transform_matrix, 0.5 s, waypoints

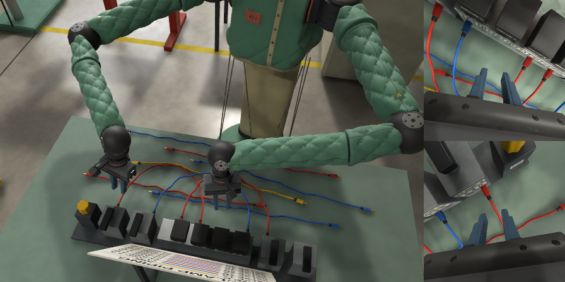R 880 -232 967, 26 -1 -96, -5 -100 0, 27. L 799 110 971, 23 12 -97, 47 -88 0, 27. Base. Camera 1284 293 1991, -55 -25 -79, -41 91 0
right matrix: 0.963 -0.049 0.264 0.880 -0.047 -0.999 -0.012 -0.232 0.264 -0.001 -0.965 0.967; gripper: 0.027
left matrix: 0.849 0.475 0.231 0.799 0.459 -0.880 0.122 0.110 0.261 0.002 -0.965 0.971; gripper: 0.027
base: 0.000 0.000 0.000

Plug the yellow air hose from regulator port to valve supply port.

right matrix: 0.785 -0.583 0.209 0.779 -0.564 -0.812 -0.149 -0.252 0.257 0.000 -0.967 0.975
left matrix: 0.452 0.884 0.120 0.693 0.854 -0.467 0.229 0.232 0.258 -0.001 -0.966 0.974
